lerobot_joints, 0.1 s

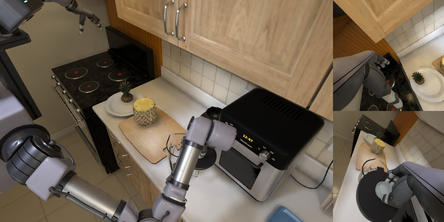R joints 28 58 105 87 -94 -30, 490 -432 1201, 0 0 -100, 61 79 0, 31, tips 15 23 124, 23 71 125, 5 67 126, -12 63 122, -31 63 110. L joints -23 143 73 -26 45 166, 592 425 1431, 0 0 -100, -100 0 0, 96, tips 15 12 123, 26 -105 124, 5 -106 125, -16 -106 122, -40 -102 103. Torso joints 657. Base. Camera 51 -687 1841, 53 53 -66, 69 -72 -2
{"right_j1.pos": 27.5, "right_j2.pos": 57.5, "right_j3.pos": 105.1, "right_j4.pos": 86.7, "right_j5.pos": -93.6, "right_j6.pos": -29.6, "right_grip.pos": 32, "right_thumb_x.pos": 14.7, "right_thumb_y.pos": 23.3, "right_thumb_z.pos": 124.2, "right_index_x.pos": 22.7, "right_index_y.pos": 71.2, "right_index_z.pos": 125.4, "right_middle_x.pos": 5.0, "right_middle_y.pos": 67.2, "right_middle_z.pos": 126.0, "right_ring_x.pos": -12.2, "right_ring_y.pos": 63.2, "right_ring_z.pos": 121.9, "right_little_x.pos": -31.5, "right_little_y.pos": 63.3, "right_little_z.pos": 109.7, "left_j1.pos": -22.8, "left_j2.pos": 143.1, "left_j3.pos": 73.3, "left_j4.pos": -25.6, "left_j5.pos": 44.6, "left_j6.pos": 165.8, "left_grip.pos": 100, "left_thumb_x.pos": 15.0, "left_thumb_y.pos": 12.0, "left_thumb_z.pos": 123.1, "left_index_x.pos": 25.9, "left_index_y.pos": -105.4, "left_index_z.pos": 124.4, "left_middle_x.pos": 5.0, "left_middle_y.pos": -106.2, "left_middle_z.pos": 125.3, "left_ring_x.pos": -16.1, "left_ring_y.pos": -106.4, "left_ring_z.pos": 121.7, "left_little_x.pos": -39.7, "left_little_y.pos": -102.0, "left_little_z.pos": 103.2, "t1.pos": 657.0, "forward.pos": 0.0, "left.pos": 0.0, "turn_left.pos": 0.0}

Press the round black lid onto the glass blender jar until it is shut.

{"right_j1.pos": 29.6, "right_j2.pos": 48.0, "right_j3.pos": 110.4, "right_j4.pos": 79.0, "right_j5.pos": -98.8, "right_j6.pos": -23.7, "right_grip.pos": 17, "right_thumb_x.pos": 19.0, "right_thumb_y.pos": 56.9, "right_thumb_z.pos": 112.2, "right_index_x.pos": 21.6, "right_index_y.pos": 53.2, "right_index_z.pos": 120.4, "right_middle_x.pos": 5.0, "right_middle_y.pos": 53.2, "right_middle_z.pos": 120.0, "right_ring_x.pos": -12.3, "right_ring_y.pos": 63.2, "right_ring_z.pos": 121.9, "right_little_x.pos": -31.8, "right_little_y.pos": 63.2, "right_little_z.pos": 109.7, "left_j1.pos": -22.8, "left_j2.pos": 143.1, "left_j3.pos": 73.3, "left_j4.pos": -25.5, "left_j5.pos": 44.6, "left_j6.pos": 165.8, "left_grip.pos": 100, "left_thumb_x.pos": 15.0, "left_thumb_y.pos": 11.9, "left_thumb_z.pos": 123.1, "left_index_x.pos": 25.9, "left_index_y.pos": -105.4, "left_index_z.pos": 124.4, "left_middle_x.pos": 5.0, "left_middle_y.pos": -106.2, "left_middle_z.pos": 125.3, "left_ring_x.pos": -16.1, "left_ring_y.pos": -106.4, "left_ring_z.pos": 121.7, "left_little_x.pos": -39.7, "left_little_y.pos": -102.0, "left_little_z.pos": 103.2, "t1.pos": 657.0, "forward.pos": 0.1, "left.pos": 0.2, "turn_left.pos": 0.0}
